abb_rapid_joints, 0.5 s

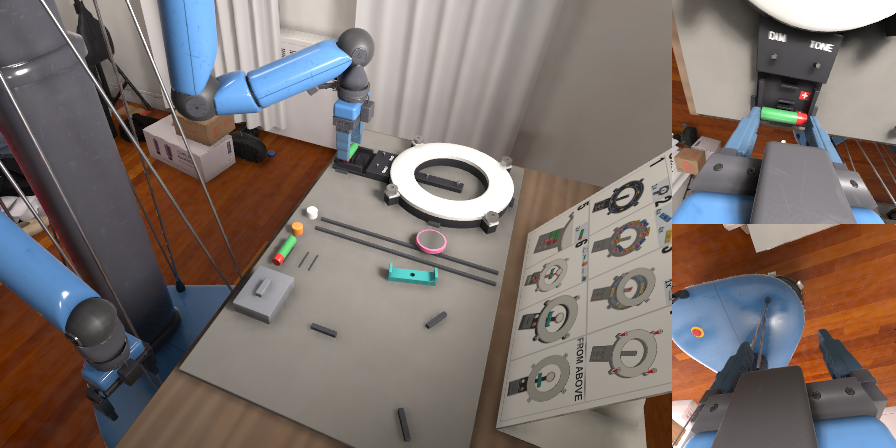R joints -2 -34 86 0 -52 2, 136 -214 554, 0 0 -100, 0 -100 0, 94. L joints 39 -12 122 0 -110 -35, 288 388 812, 0 0 -100, 9 -100 0, 65. Torso joints 659. Base. Camera 658 -408 1393, -32 65 -69, 88 47 3
T_ROB_R: MoveAbsJ [-1.9,-33.9,86.0,0.0,-52.1,1.9], vmax, fine, tool0;
T_ROB_R: g_MoveTo 94.0;
T_ROB_L: MoveAbsJ [39.5,-12.2,122.3,-0.2,-110.2,-34.6], vmax, fine, tool0;
T_ROB_L: g_MoveTo 65.3;
Set_torso [659.0];
Set_base [0.0,0.0,0.0];

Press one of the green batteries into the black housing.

T_ROB_L: MoveAbsJ [39.5,-12.1,122.6,-0.2,-110.7,-34.6], vmax, fine, tool0;
T_ROB_L: g_MoveTo 43.8;
Set_base [-0.1,0.1,0.0];
